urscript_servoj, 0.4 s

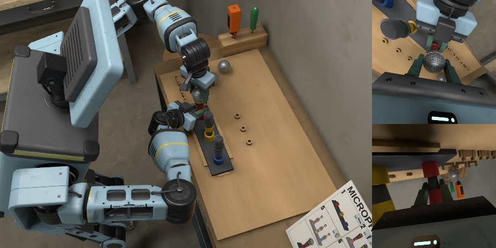R joints 108 9 -102 109 13 -62 86, 503 144 77, 69 56 -46, -63 78 -1, 28. L joints 133 34 -97 100 -77 89 -73, 501 143 161, 1 0 -100, -66 75 -1, 49. Torso joints 405. Base. Camera 430 -739 1291, 1 56 -83, 99 -11 -6
servoj([1.8890, 0.1507, -1.7822, 1.8945, 0.2295, -1.0766, 1.5023]) # right
rq_move(191) # right
servoj([2.3237, 0.5860, -1.6980, 1.7519, -1.3434, 1.5559, -1.2681]) # left
rq_move(140) # left
set_torso([0.405])
set_base([0.000, 0.000, 0.0000])

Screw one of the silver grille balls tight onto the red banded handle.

servoj([1.8904, 0.1471, -1.7840, 1.8870, 0.2342, -1.0737, 1.4979]) # right
rq_move(214) # right
servoj([2.2753, 0.5873, -1.6423, 1.7467, -1.3662, 1.5964, -2.1015]) # left
rq_move(163) # left
set_base([0.000, 0.000, 0.0001])
